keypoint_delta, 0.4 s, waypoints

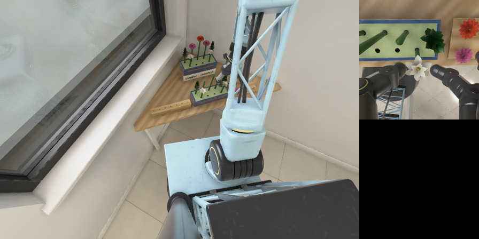R 296 728 606, 3 100 1, 97 -3 25, 39, tips 0 -33 176, 30 97 176, 0 28 178, -30 106 172. Camera 1667, 0 90 43, 100 0 0

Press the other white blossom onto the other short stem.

R500508500514500505486501497t500509498i500500500m500486496r500503498
